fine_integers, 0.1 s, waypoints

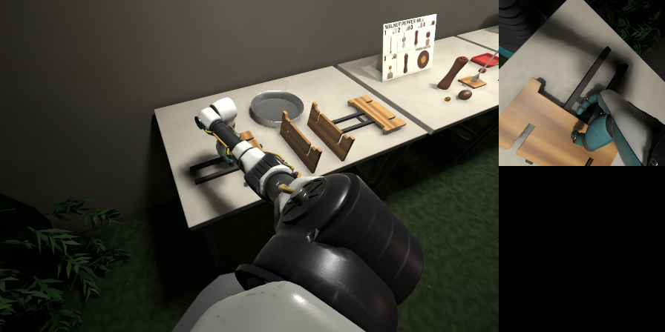R 420 -541 39, -32 -53 -79, 41 68 -61, 32, tips 15 23 125, 24 70 125, 6 71 125, -10 40 66, -21 39 60. Base. Head -55 50. Camera 36 -69 702, 37 -52 -77, -82 -57 0
41999,-54130,3865,-7591,-27162,9302,3218,1534,2331,12460,2385,7041,12521,620,7056,12535,-1012,4034,6596,-2141,3937,5976,0,0,0,-9612,8742

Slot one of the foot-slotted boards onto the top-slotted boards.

41733,-54577,3469,-7590,-27162,9302,3160,1547,2311,12462,2393,7020,12568,614,7030,12599,-1013,4033,6600,-2125,3939,5987,11,21,3,-9529,8739
